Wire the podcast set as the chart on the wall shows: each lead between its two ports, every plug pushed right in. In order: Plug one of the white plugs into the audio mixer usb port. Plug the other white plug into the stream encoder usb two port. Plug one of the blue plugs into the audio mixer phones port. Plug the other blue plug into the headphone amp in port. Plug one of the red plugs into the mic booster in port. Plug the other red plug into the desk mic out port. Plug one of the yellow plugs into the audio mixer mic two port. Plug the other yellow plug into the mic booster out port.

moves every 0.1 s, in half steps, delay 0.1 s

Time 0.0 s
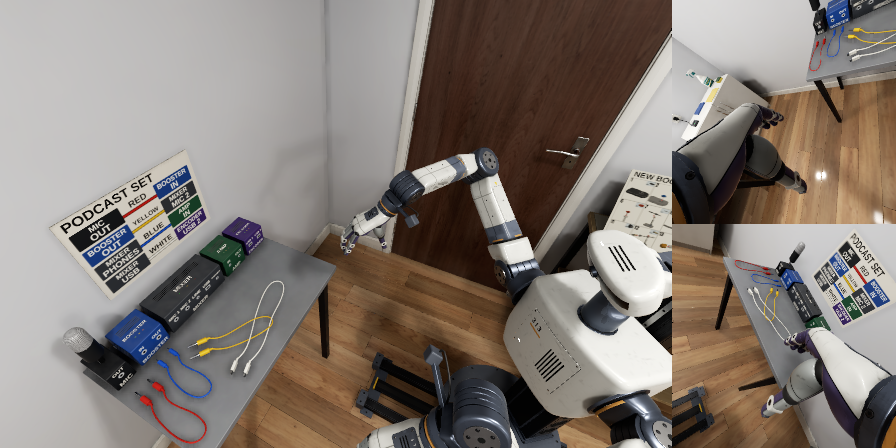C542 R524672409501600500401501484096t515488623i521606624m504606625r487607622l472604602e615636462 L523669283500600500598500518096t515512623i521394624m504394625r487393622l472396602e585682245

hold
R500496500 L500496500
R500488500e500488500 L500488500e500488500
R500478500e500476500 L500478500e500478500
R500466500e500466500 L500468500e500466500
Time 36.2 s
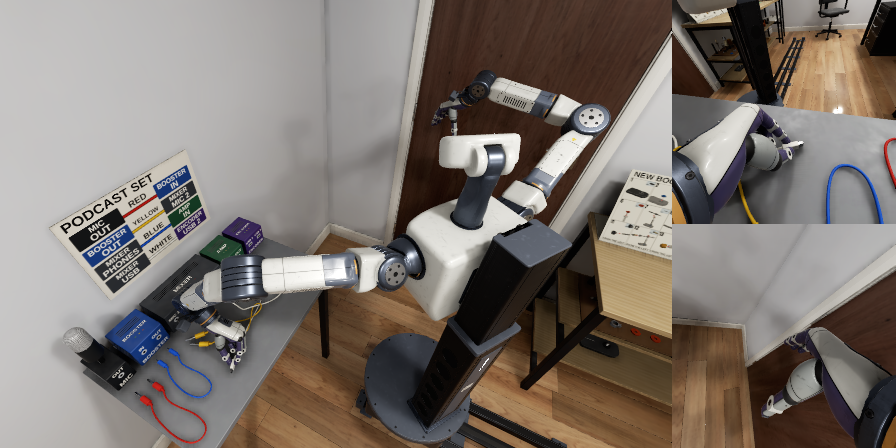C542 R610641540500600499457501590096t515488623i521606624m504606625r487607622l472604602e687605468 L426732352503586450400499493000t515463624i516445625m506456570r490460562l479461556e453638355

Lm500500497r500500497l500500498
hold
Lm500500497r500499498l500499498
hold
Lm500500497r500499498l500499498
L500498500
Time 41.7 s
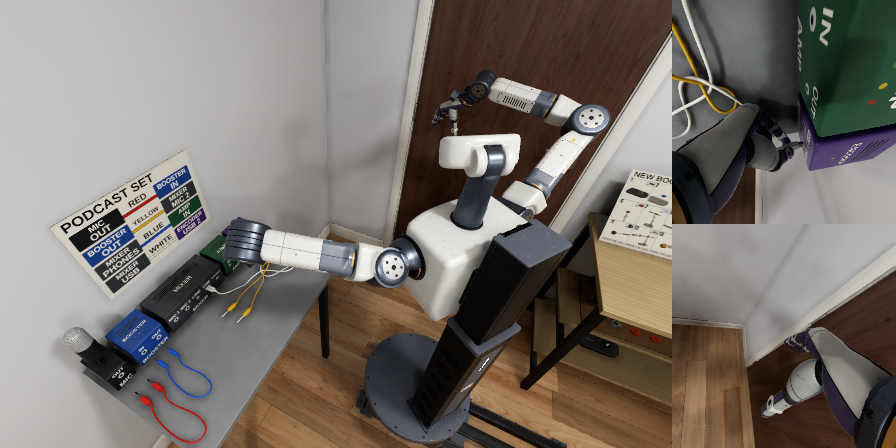C542 R610641540500600499457501590096t515488623i521606624m504606625r487607622l472604602e687605468 L430725470496508600486401507000t514462623i516445625m507455563r490457556l478459551e451632377

L491500505
L500500500
hold
hold
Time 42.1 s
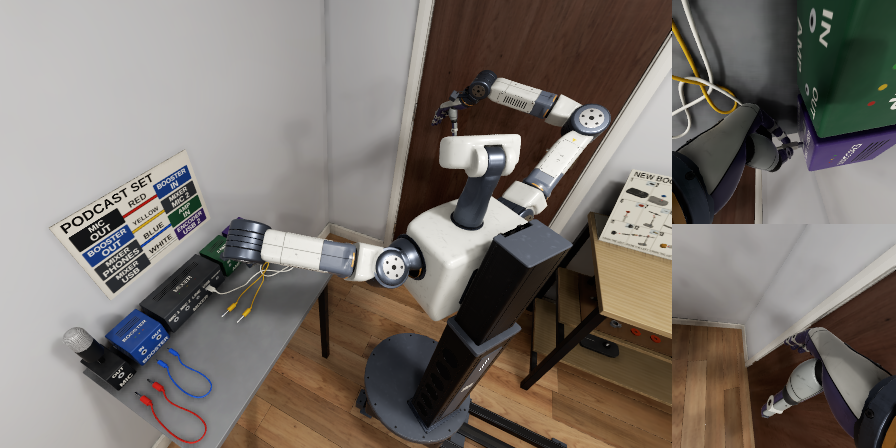C542 R610641540500600499457501590096t515488623i521606624m504606625r487607622l472604602e687605468 L430725470496508600486401507000t514462623i516445625m507455563r490457556l478459551e451632377

hold
hold
hold
L502500500
L504500499
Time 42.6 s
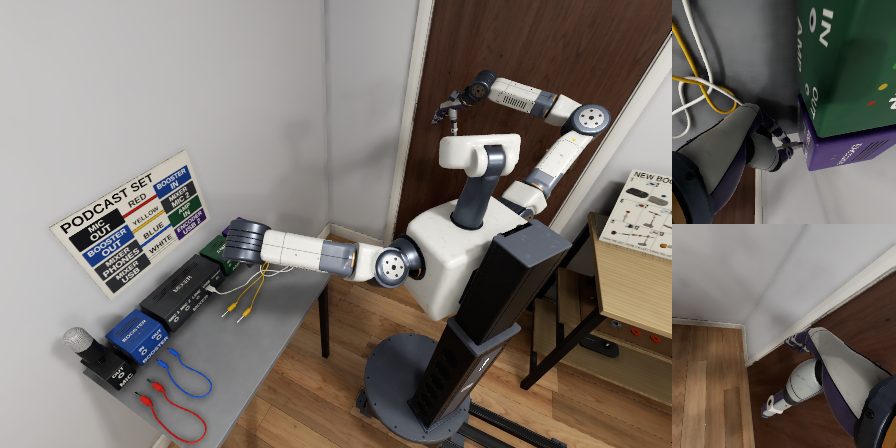C542 R610641540500600499457501590096t515488623i521606624m504606625r487607622l472604602e687605468 L430725470496508600486401507000t514462623i516445625m507455563r490457556l478459551e451633376

L507500497
L507500497
hold
hold
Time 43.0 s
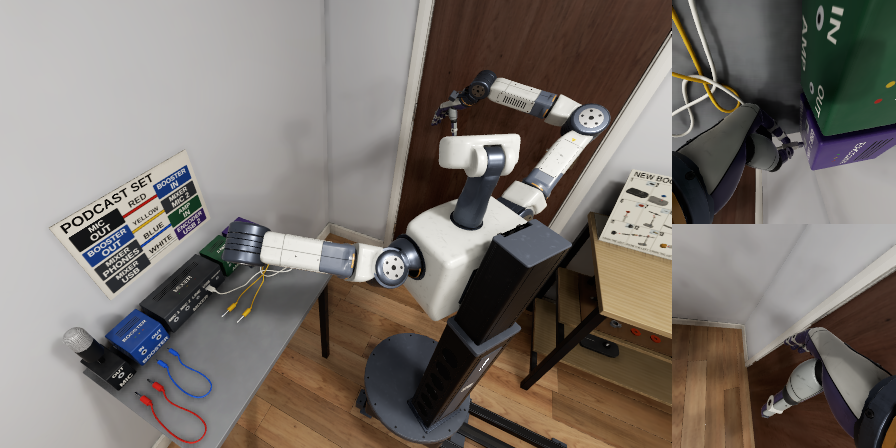C542 R610641540500600499457501590096t515488623i521606624m504606625r487607622l472604602e687605468 L431725469496508600486401507000t514462623i516445625m507455563r490457556l478459551e451633375

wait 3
L498502502
L497504504502500498500
L495504505
L493502503
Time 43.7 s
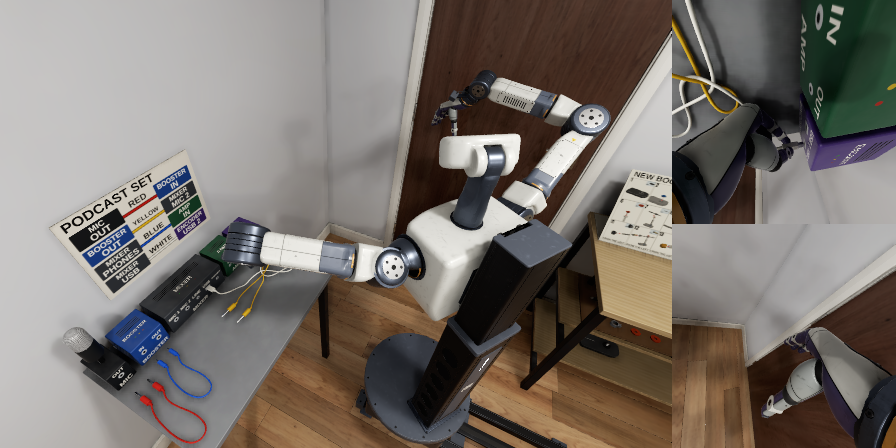C542 R610641540500600499457501590096t515488623i521606624m504606625r487607622l472604602e687605468 L430726470496507600485401507000t514462623i516445625m507455563r490457556l478459551e451633376

L493498503
L493498503
L491500505
hold
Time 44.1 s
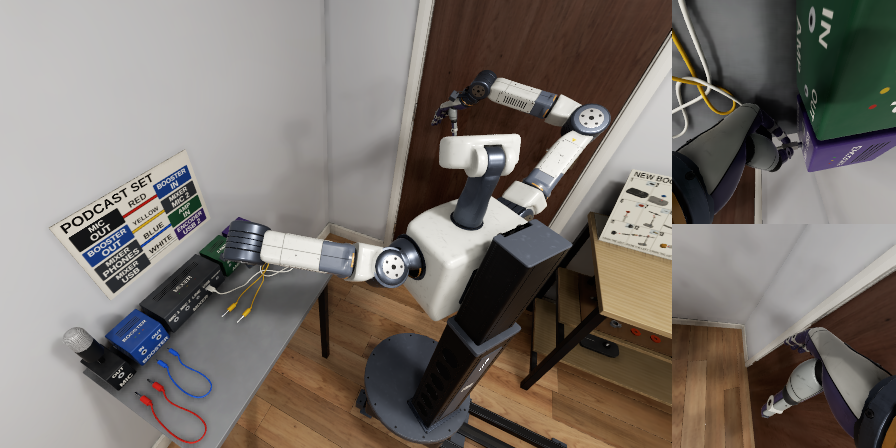C542 R610641540500600499457501590096t515488623i521606624m504606625r487607622l472604602e687605468 L429726470496507600485401507000t514462623i516444625m507455563r490457556l478459551e451634377

L500500500
hold
hold
hold
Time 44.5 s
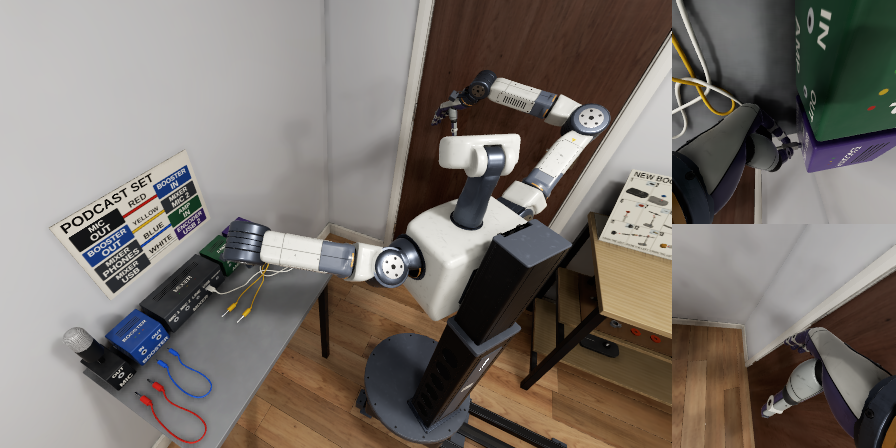C542 R610641540500600499457501590096t515488623i521606624m504606625r487607622l472604602e687605468 L429726470496507600485401506000t514462623i516445625m507455563r490457556l478459551e451634377

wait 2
L498498502
L495496505501498496500
L493496509501496492500
L488496512
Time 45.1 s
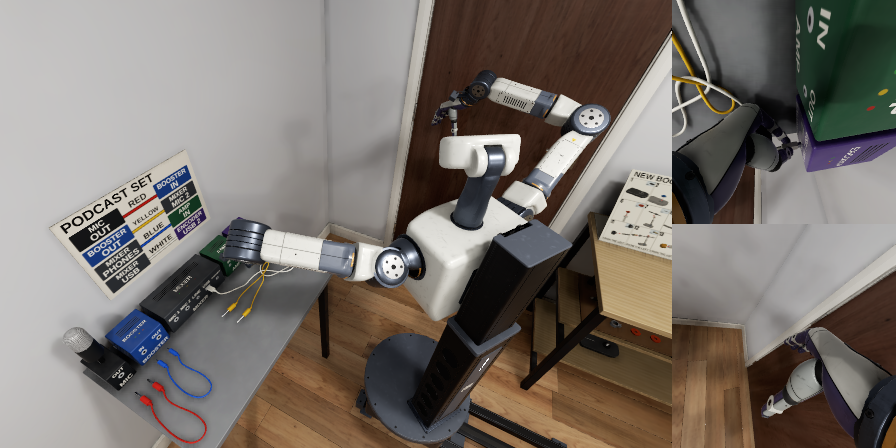C542 R610641540500600499457501590096t515488623i521606624m504606625r487607622l472604602e687605468 L429726471496507600483402506000t514462623i516444625m507455563r490457556l478459551e451633378

L484494512
L482494512
L482494513
L486496512
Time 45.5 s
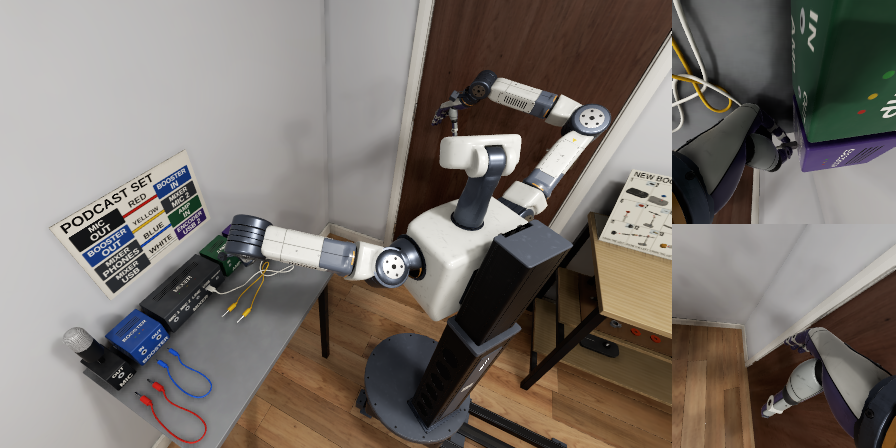C542 R610641539500600499457501590096t515488623i521606624m504606625r487607622l472604602e687605468 L427725471495507600481402506000t513461623i516443626m507455563r490457556l478459551e451632380

hold
L493496505
L498498502
L500500500
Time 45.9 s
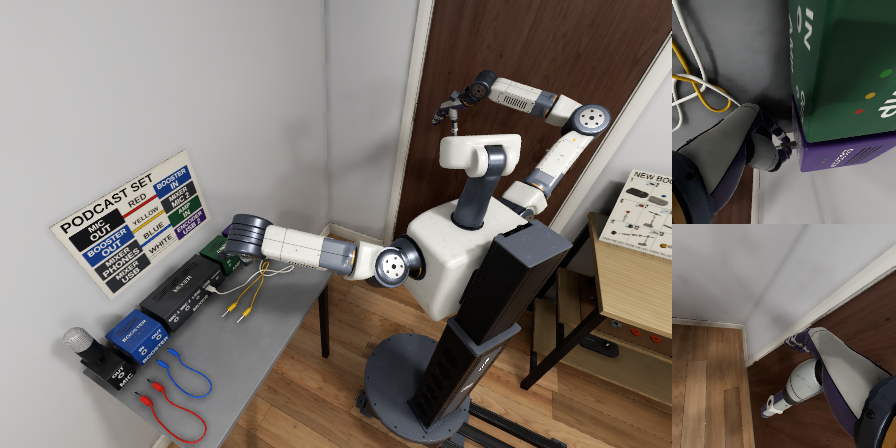C542 R610641540500600499457501590096t515488623i521606624m504606625r487607622l472604602e687605468 L427725472495507600481402506000t512460623i516443626m507455563r490457556l478459551e451632381

L502500498
L502500498
hold
hold
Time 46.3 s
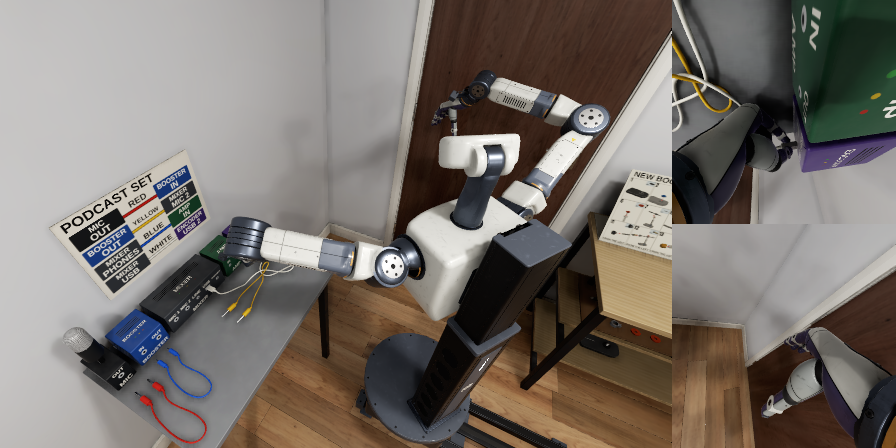C542 R610641540500600499457501590096t515488623i521606624m504606625r487607622l472604602e687605468 L428726471495507600482402506000t513461623i516443626m507455563r490457556l478459551e451633379

hold
L500500500t504478491
L498500498t503485494i503519492m500500502r500501502l500500501
L499500494t502497499i501505497m500501504r500501503l501502506
L502498486t502506501i500496500m500501509r500502508l501502505
L508488475t502507501i499495500m500501505r500501505l501501506
L513474466t501507501i499495500
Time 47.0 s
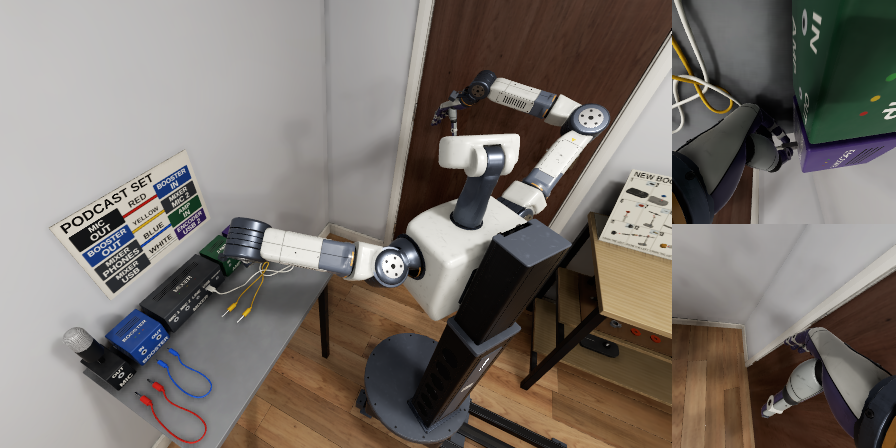C542 R610641540500600499457501590096t515488623i521606624m504606625r487607622l472604602e687605468 L428725470495507600482402506001t515464624i516440625m507456569r490459562l479461556e451632376

L517454466t500503501m500500502r500500502l500500502
L519444470i500499500l500500501e522446471
L517452480r500500502e521452481
L512466488m499500502r500500502e516468488
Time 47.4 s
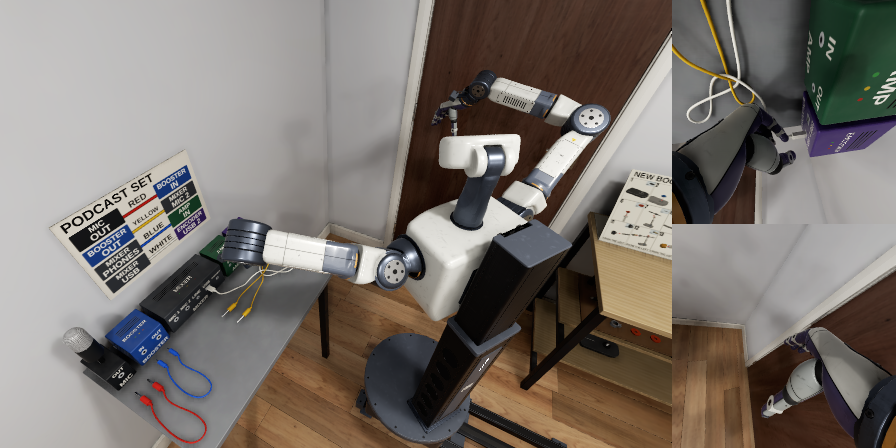C542 R610641540500600499457501590096t515488623i521606624m504606625r487607622l472604602e687605468 L431717463495507600482402506007t515469625i515437625m507457572r490459564l478461559e454625370

L505484493i500501500e509484495
Lm500500502
hold
hold
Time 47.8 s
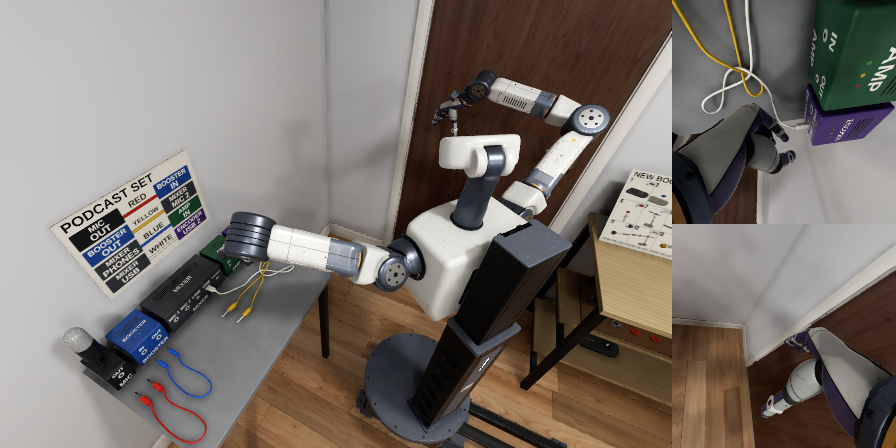C542 R610641540500600499457501590096t515488623i521606624m504606625r487607622l472604602e687605468 L433712461494507600482402506006t515469625i515438625m506457574r490459566l478461559e456620369

hold
Lt500504501i499493502
Lt500517502i499479502
Lt500532501i499469501
Lt500536497i500468497
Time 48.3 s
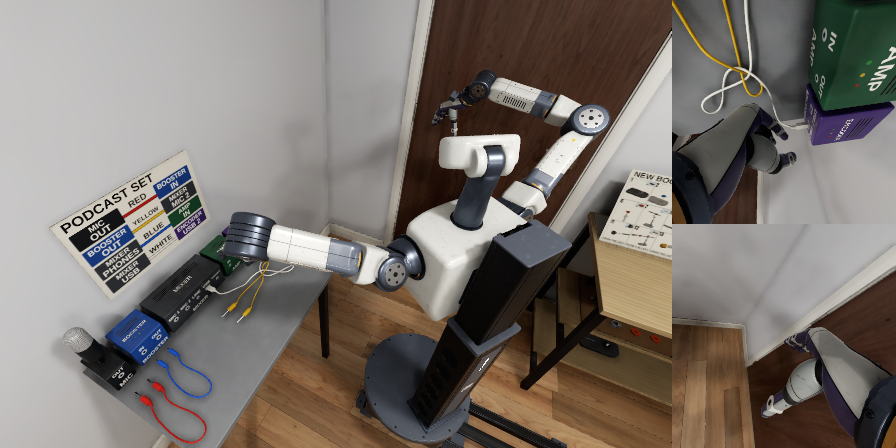C542 R610641540500600499457501590096t515488623i521606624m504606625r487607622l472604602e687605468 L433712462495507600482402506025t515480627i514423628m506457574r490459566l478461559e456621369

Lt500526496i501478496
hold
hold
hold
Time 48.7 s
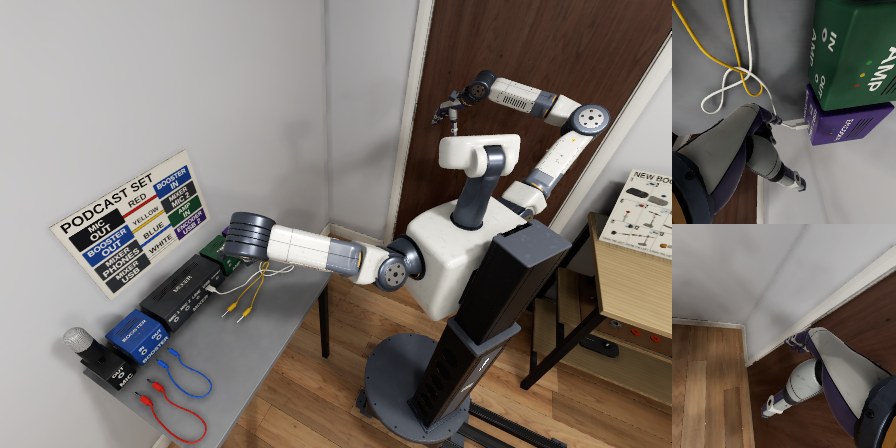C542 R610641540500600499457501590096t515488623i521606624m504606625r487607622l472604602e687605468 L433712462495507600482402506069t515511623i515397624m506457574r490459566l478461559e456621369

L496500489496502499500t500490501i500506501
L488500474490504501500t500489501i500512501
L474500454482510501500t500487500i500514500
L465500436474514500500t500490495i500513492
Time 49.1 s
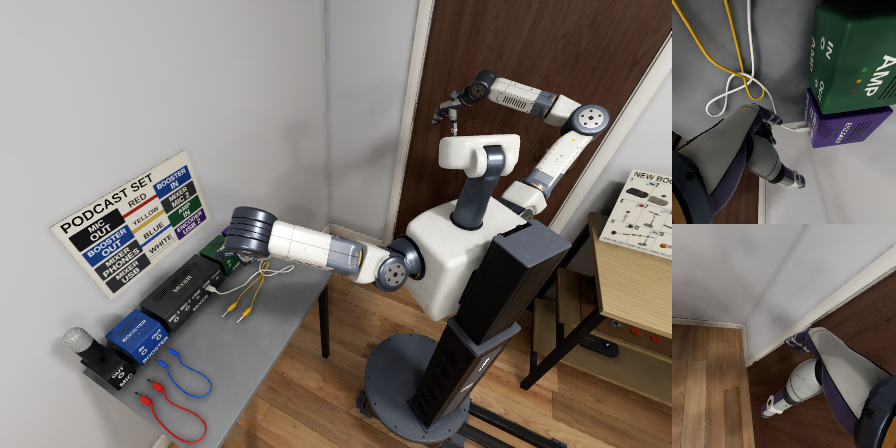C542 R610641540500600499457501590096t515488623i521606624m504606625r487607622l472604602e687605468 L431713459496510599482402509059t515503624i515402625m506457574r490459566l478461559e457617371

L456500425465516501500t500488488i500514483
L453500420462516500500t501488484i501511485e519472547
L452500414461518502500t501490487i501509491e509488520
L453504410463518505500t501488493i501510498e502498502
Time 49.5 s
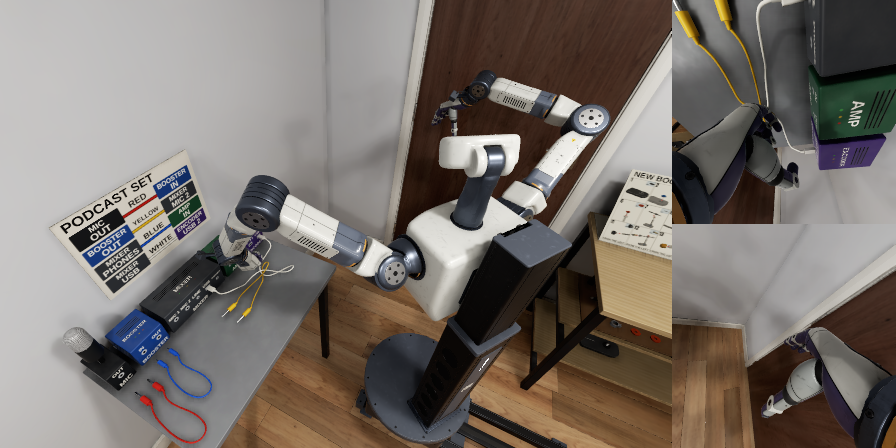C542 R610641540500600499457501590096t515488623i521606624m504606625r487607622l472604602e687605468 L423713443507533594485407534033t516488613i516422610m506457574r490459566l478461559e463608383

L453504410463518505500t501490498i501506500e497504495
L453502410461518506500t501496500i501505500e493506491
L454504414462518509500i500503500e494508499
L454504416464518509500t500501500e493510503
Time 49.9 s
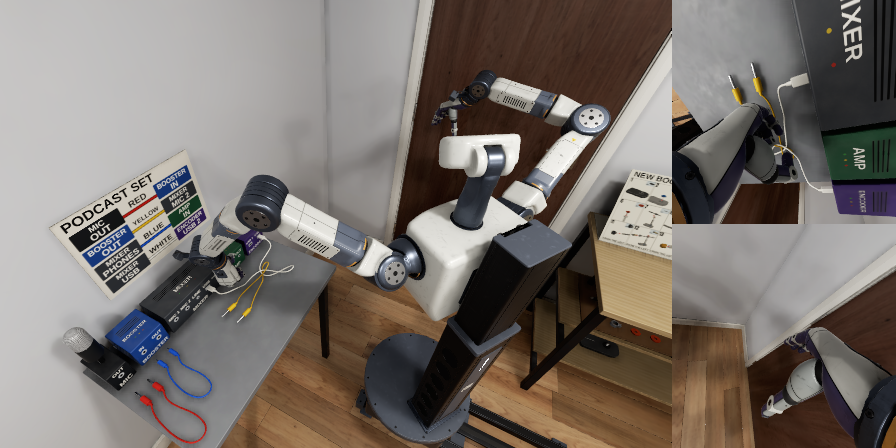C542 R610641540500600499457501590096t515488623i521606624m504606625r487607622l472604602e687605468 L413714423517558579495420560017t517476607i517431608m506457574r490459566l478461559e463608382

L454504416464518511500t500497500e493512507
L453504418466516511500t499500499i500501499
L456504417466516513500t500497498i501504498m500500499r500500499
L455504419466518513500t500498500i500501500m499500500r500501500
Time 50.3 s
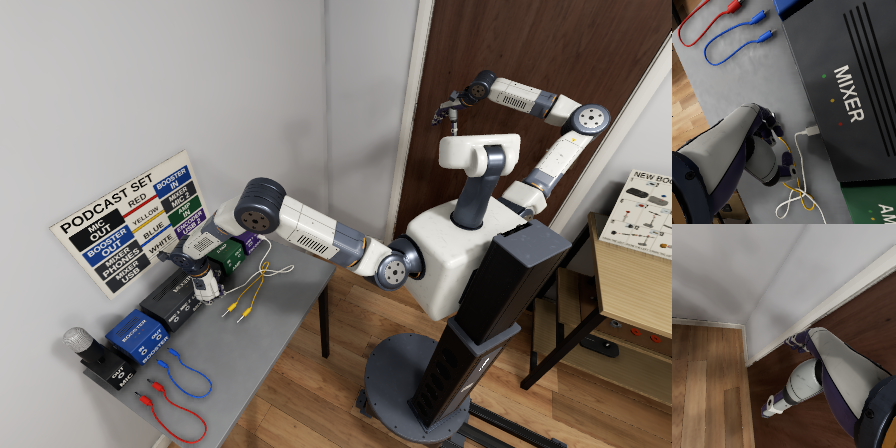C542 R610641540500600499457501590096t515488623i521606624m504606625r487607622l472604602e687605468 L403715404521578559509439578015t517475607i517433608m506457574r490459566l478461559e461611383

L456504417467518515500t500497499i500503499m500500499r500500499
L456504417467516515500t500499501i499498501m500500501r500500501
L457502421469516518500i500498501
L455506423469516518500e492518513
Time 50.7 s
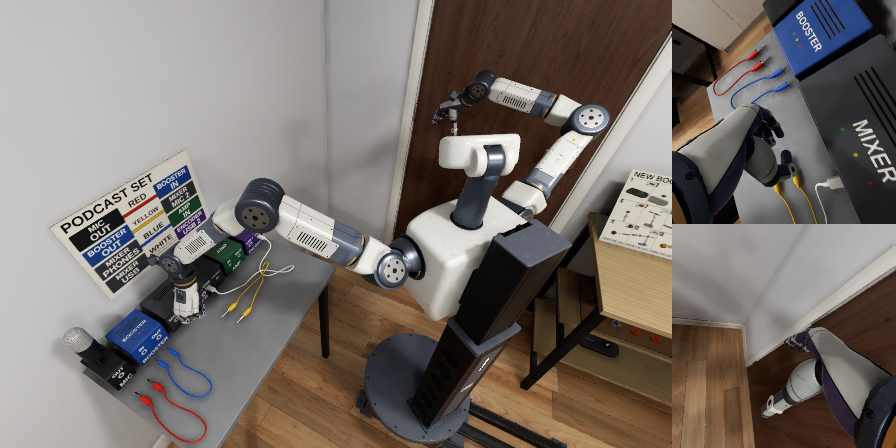C542 R610641540500600499457501590096t515488623i521606624m504606625r487607622l472604602e687605468 L392716383517593532527464589012t517472606i517435607m506457574r490460566l478461559e460614388

L456514427469516520500e490524515
L462522430471516520500e486526510
L469534439475514517500e484530502
L475544452480512515500e482536497
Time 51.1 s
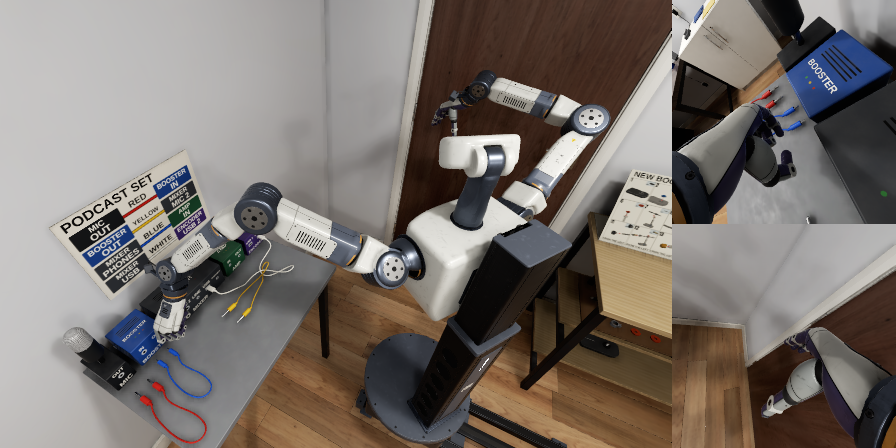C542 R610641540500600499457501590096t515488623i521606624m504606625r487607622l472604602e687605468 L383720366507599510541489590013t517473607i518433608m506457575r490460566l478461559e457620389

L483542467486508510500e484534496
L490530482493504507500e490524499
L495514491e494512501
hold
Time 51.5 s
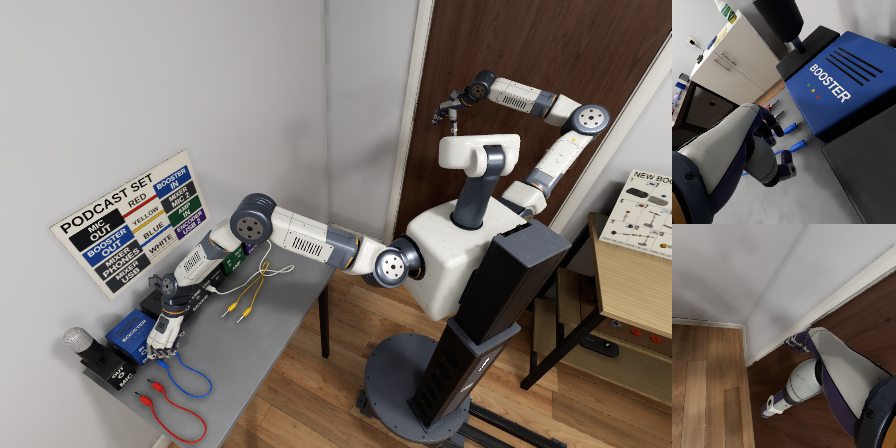C542 R610641540500600499457501590096t515488623i521606624m504606625r487607622l472604602e687605468 L379727360501600501546499589013t517473607i518433608m506457575r490460566l478461559e455625389

hold
hold
L502512502
L503522505e494514497
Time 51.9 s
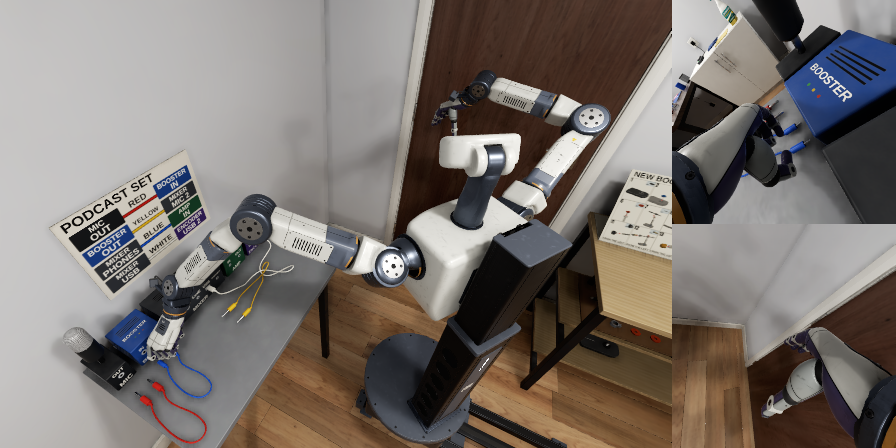C542 R610641540500600499457501590096t515488623i521606624m504606625r487607622l472604602e687605468 L379727360500600501547499589013t517473607i518433608m506457575r490460566l478461559e454625389

L503534505e493518491
L505538507e492520489
L505534509e493520495
L505526509e494516499
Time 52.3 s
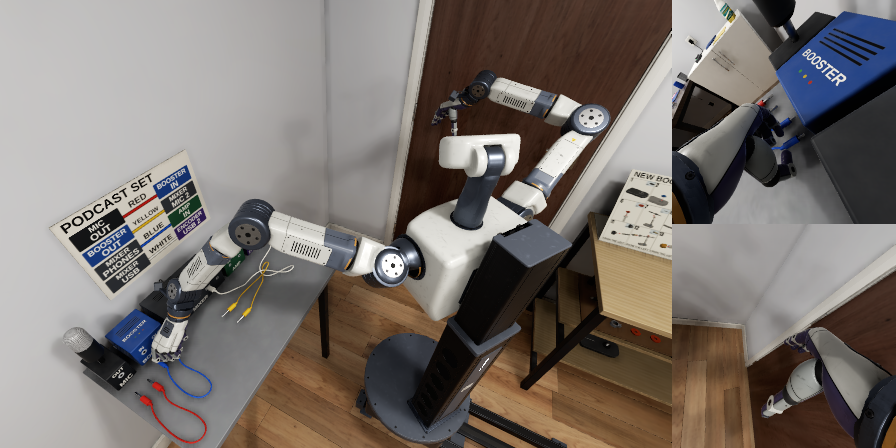C542 R610641540500600499457501590096t515488623i521606624m504606625r487607622l472604602e687605468 L380734361500600501547499589013t517473607i518433608m506457575r490460566l478461559e453629388

L503516507e495510493
L501510506e497506493
hold
hold
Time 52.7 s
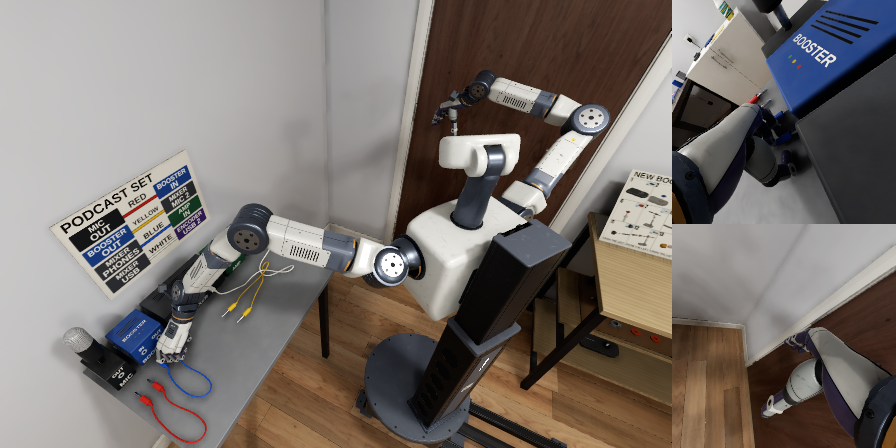C542 R610641540500600499457501590096t515488623i521606624m504606625r487607622l472604602e687605468 L380738362500600500546500589013t517473607i518433607m506457575r490460566l478461559e452631387

hold
hold
Lt501495500i500505501
hold
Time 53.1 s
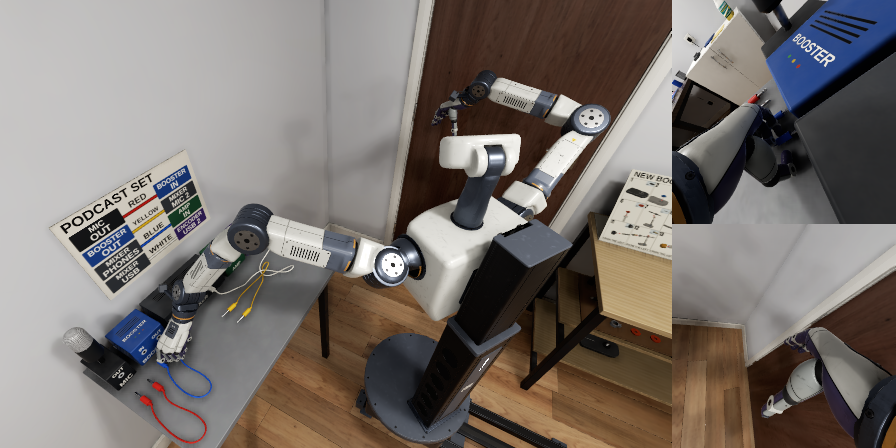C542 R610641540500600499457501590096t515488623i521606624m504606625r487607622l472604602e687605468 L380738363500600501546500589012t517472607i518433607m506457575r490460566l478461559e452631387

Li500505500
Li501505500
Lt500499500i501505500
Lt500498500
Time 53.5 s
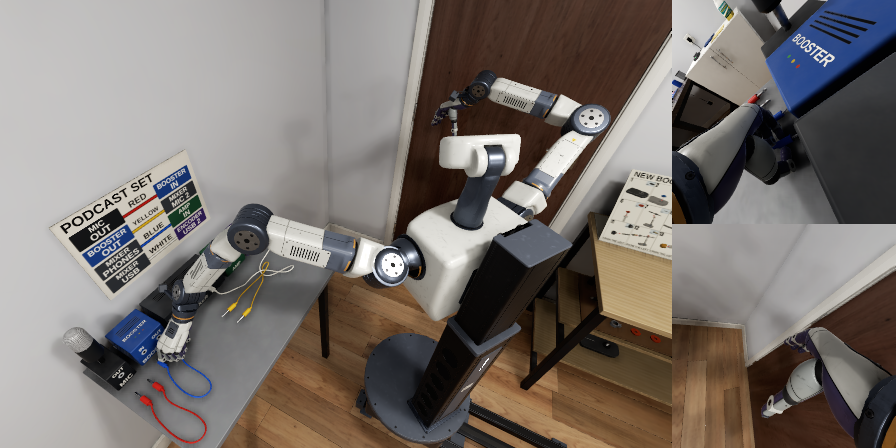C542 R610641540500600499457501590096t515488623i521606624m504606625r487607622l472604602e687605468 L380738363500600501546500589004t518467606i518440607m506457575r490460566l478461559e452631387

Lt500497500i500504501
Lt500498500i500500501
Lt501495497i501505497m500500498r500500498
Lt501489493i502511493m500500497r500500497l501500497
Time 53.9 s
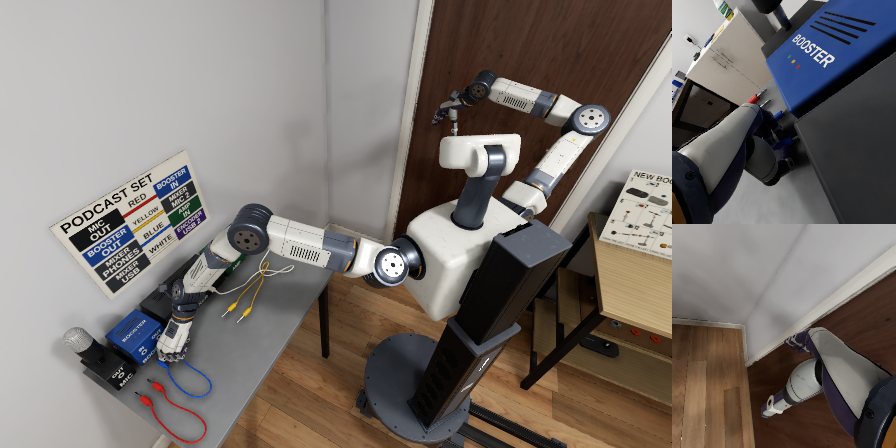C542 R610641540500600499457501590096t515488623i521606624m504606625r487607622l472604602e687605468 L380737363500600501546500589001t518466607i519442608m506457575r490460566l478461559e452631387

Lt502484490i503516490m500500497r500500497
Lm500500497r500500497
Lt501485492i503516491m500500497r500500497l501500498
Lm500500497r500500497l500500498
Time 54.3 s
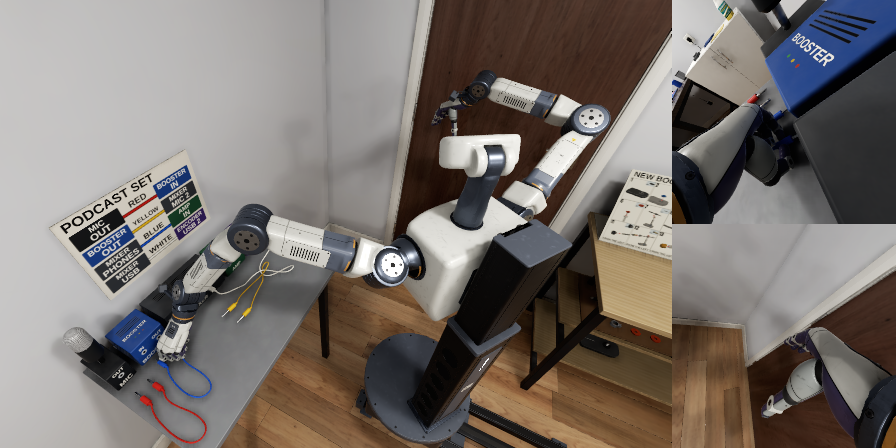C542 R610641540500600499457501590096t515488623i521606624m504606625r487607622l472604602e687605468 L380738363500600501546500589000t518464605i519443606m506456571r490460563l479461556e452631387

L500496500m500500497r500500497l500500498
L500488500t502485492i503516490m500500497r500499497l500500498
L504472503498500500500
L509458505m500500497r500499498l500499498
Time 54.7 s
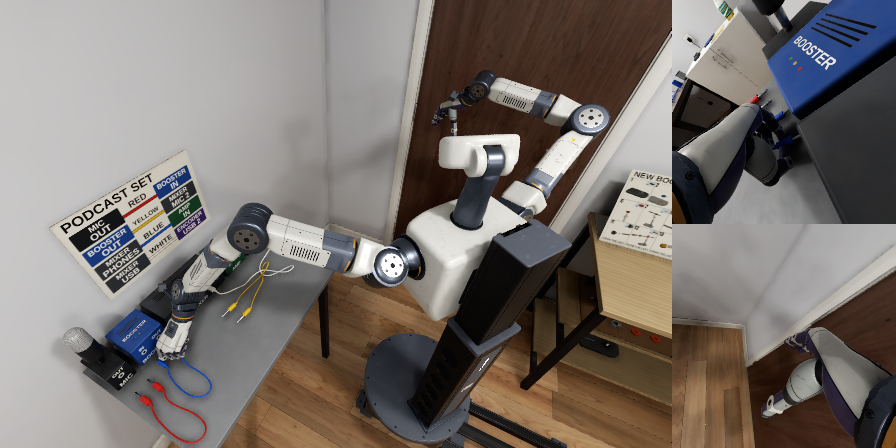C542 R610641540500600499457501590096t515488623i521606624m504606625r487607622l472604602e687605468 L380736363500600501546500589000t517464605i519444607m506456567r490460559l479460553e452630387

L521448509496500501500
L534444515495498503500e527442510
L547446527493496503500m500499498r500499499l500499499e531436507
L553450536493496503500e535438507
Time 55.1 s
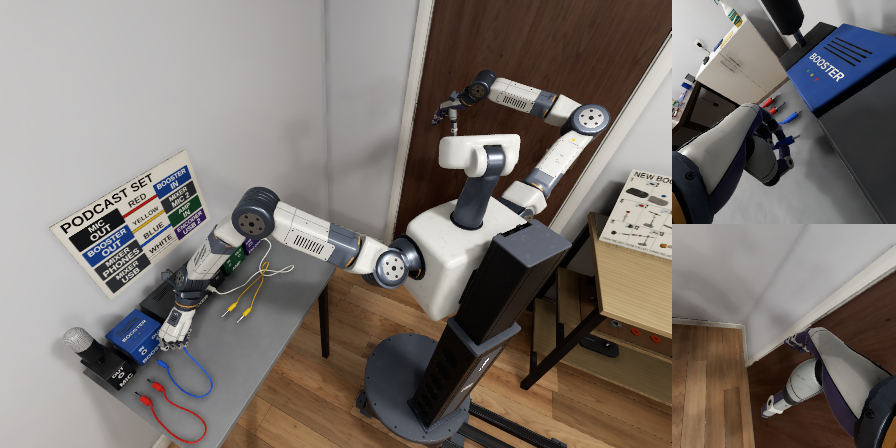C542 R610641540500600499457501590096t515488623i521606624m504606625r487607622l472604602e687605468 L387723366498600497545504589000t518464605i519444607m506456564r490459557l478459552e458617389

L555464551493498503500e531450507
L557476563493498503500m500499500r499499499e524462500
L554488571493496505500e515478496
L554494575493496505500e507490493
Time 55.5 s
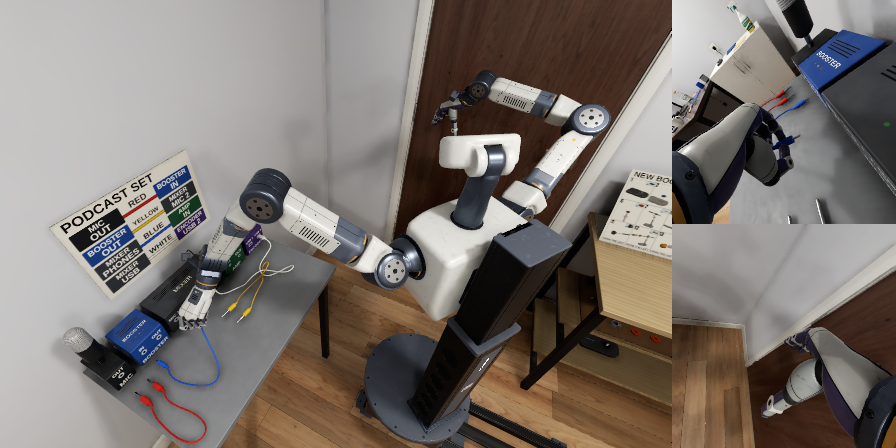C542 R610641540500600499457501590096t515488623i521606624m504606625r487607622l472604602e687605468 L398717377495600493544509590000t518464605i519444607m506455563r490458556l478459551e463609390

L553496577493496503500e500500488
L550496574493496503500e492508487
L548504574493498503500e483522489
L545514575493498503500e476534498
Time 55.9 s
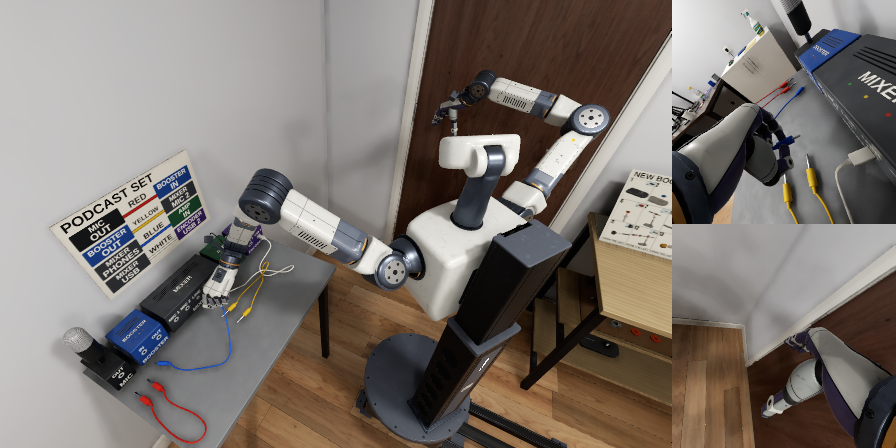C542 R610641540500600499457501590096t515488623i521606624m504606625r487607622l472604602e687605468 L411716395491599486541516590000t518464605i519444607m506455563r489457556l478459551e463609388

L536524574493496503500e472548512
L520530570495496503500e472554524
L503536559496498501500e474558524
L489536547496498501500e479556531
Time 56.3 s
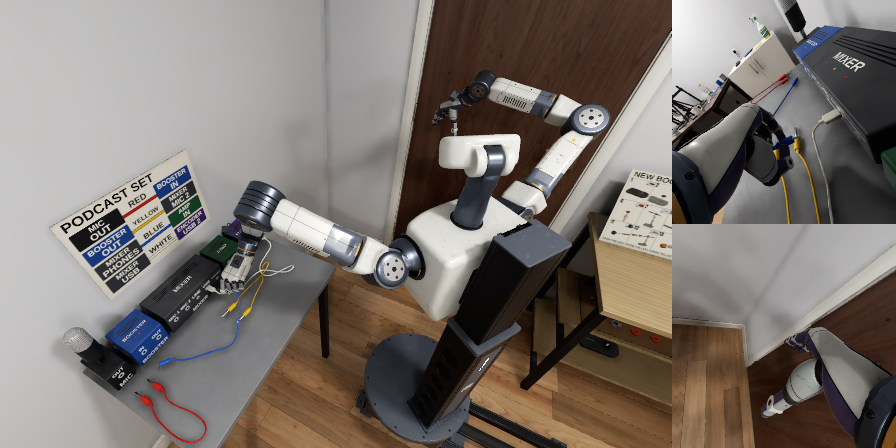C542 R610641540500600499457501590096t515488623i521606624m504606625r487607622l472604602e687605468 L416721408489598482538521590000t518464605i519444607m506455563r489457556l478459551e458617391

L479530533496498501500e489542535
L472524524
L473514518500500502500
L478508515
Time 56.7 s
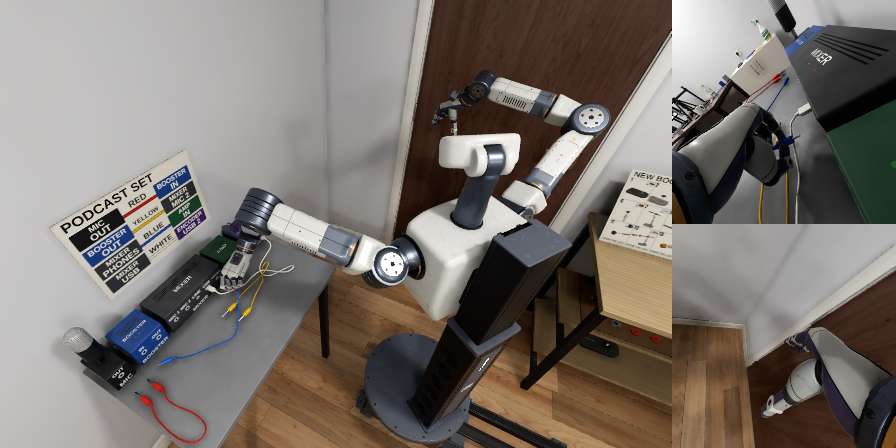C542 R610641540500600499457501590096t515488623i521606624m504606625r487607622l472604602e687605468 L411727415489597479537524590000t518464605i519444607m506455563r489457556l478459551e455627398

L484502510i504517488
L489502504
hold
L498500500
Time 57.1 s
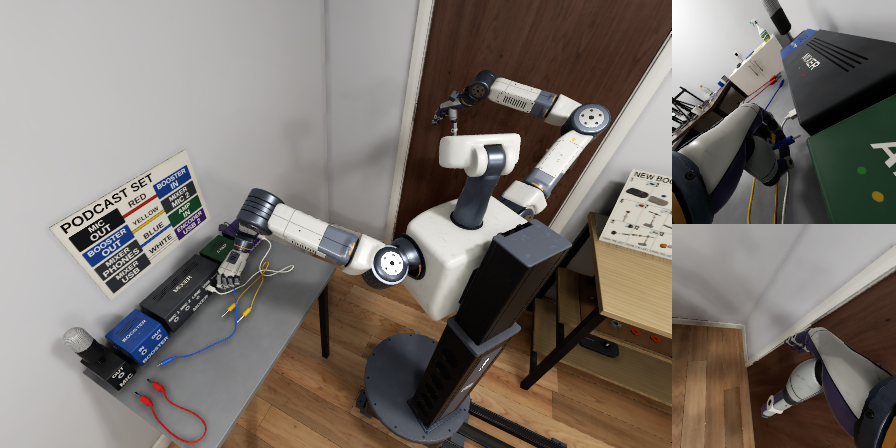C542 R610641540500600499457501590096t515488623i521606624m504606625r487607622l472604602e687605468 L408728417488597479537524590000t518464605i519444607m506455563r489457556l478459551e455630401

hold
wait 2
L498500502
L495498503502498502500
L493498505
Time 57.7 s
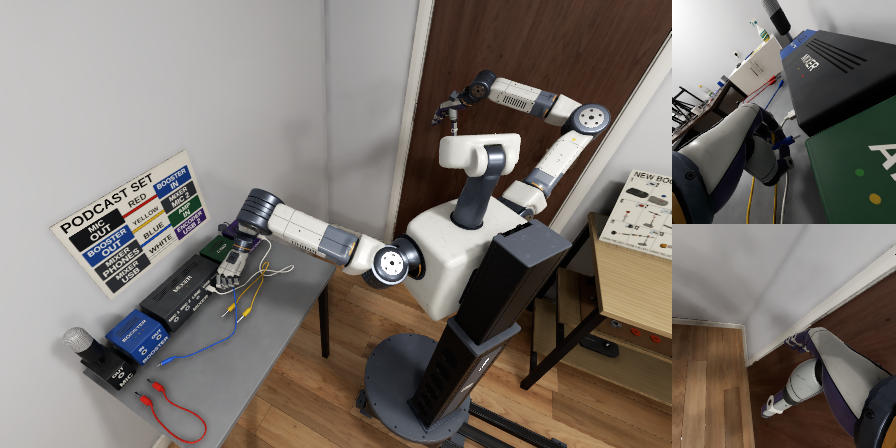C542 R610641540500600499457501590096t515488623i521606624m504606625r487607622l472604602e687605468 L407728417488597480536524590000t518464605i519444607m506455563r489457556l478459551e455630401

L491498505501500504500
L491498505
L491498505
L489500504500498500500
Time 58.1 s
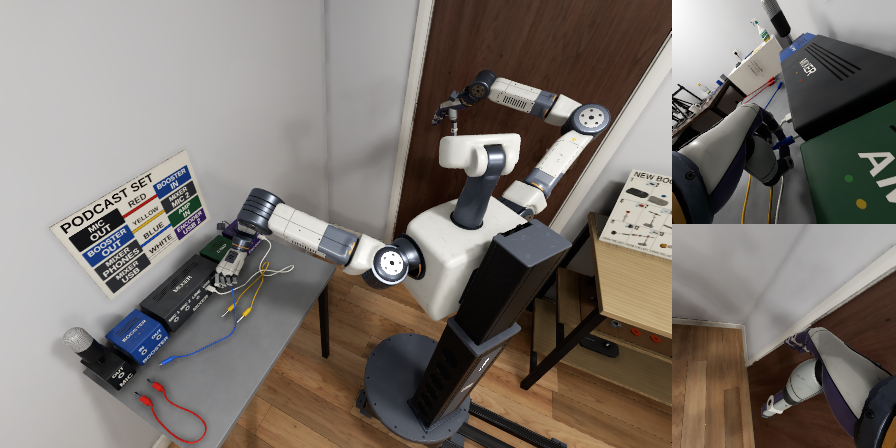C542 R610641540500600499457501590096t515488623i521606624m504606625r487607622l472604602e687605468 L405728418486597480536524590000t518464605i519444607m506455563r489457556l478459551e455631402

L490500503
L492500503
L493500505t502486493
L493500505
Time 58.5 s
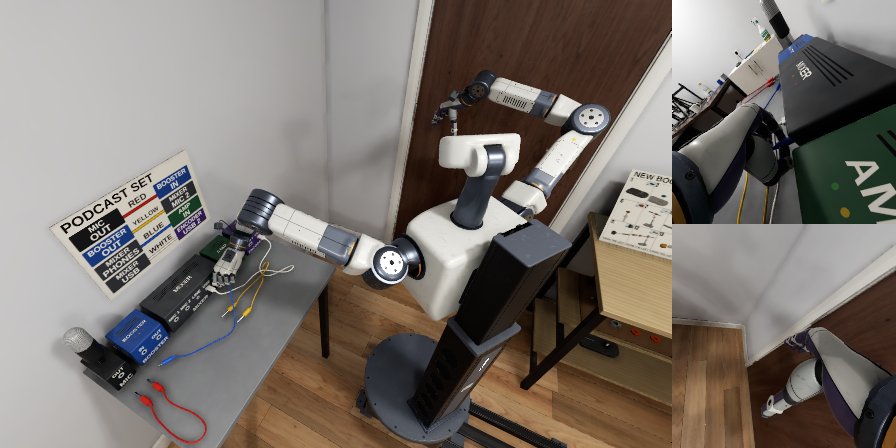C542 R610641540500600499457501590096t515488623i521606624m504606625r487607622l472604602e687605468 L403728419486597480535524591000t518464605i519444607m506455563r489457556l478459551e455632402

L493500503
L496500501
hold
hold
L491500505
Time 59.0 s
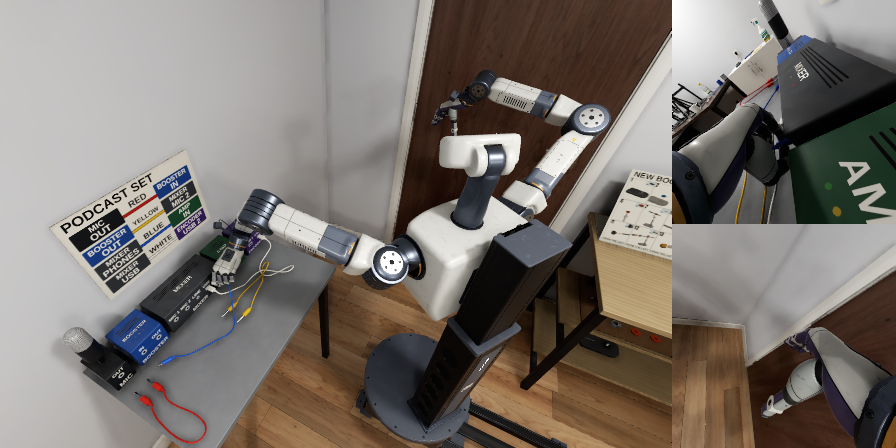C542 R610641540500600499457501590096t515488623i521606624m504606625r487607622l472604602e687605468 L403728419486597480535524591000t517464605i519444607m506455563r489457556l478459551e455632403

L485500508
L485500508
L482500510
L480500511
